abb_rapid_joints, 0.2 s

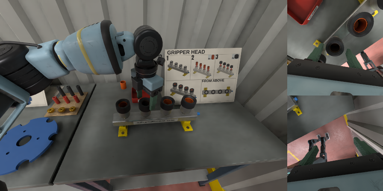R joints 36 117 25 115 -51 105 -145, 330 -397 311, 0 0 -100, 0 -100 0, 110. L joints 130 18 -86 92 101 -97 30, 493 37 157, 0 0 -100, -72 -69 0, 70. Torso joints 377. Base. Head 7 41. Camera 208 10 437, 74 9 -66, 12 -99 0
T_ROB_R: MoveAbsJ [36.2,116.8,25.4,114.7,-50.8,104.9,-145.5], vmax, fine, tool0;
T_ROB_R: g_MoveTo 110.0;
T_ROB_L: MoveAbsJ [130.1,17.7,-85.8,92.3,100.7,-96.9,29.6], vmax, fine, tool0;
T_ROB_L: g_MoveTo 69.8;
Set_torso [377.2];
Set_base [0.0,0.0,0.0];
Set_head [6.9,41.4];

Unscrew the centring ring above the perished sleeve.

T_ROB_R: MoveAbsJ [36.1,116.7,25.3,114.7,-50.9,104.9,-145.5], vmax, fine, tool0;
T_ROB_L: MoveAbsJ [128.6,17.8,-86.4,93.0,99.4,-95.9,29.8], vmax, fine, tool0;
T_ROB_L: g_MoveTo 65.8;
Set_base [-0.1,-0.1,0.0];
Set_head [6.8,41.5];
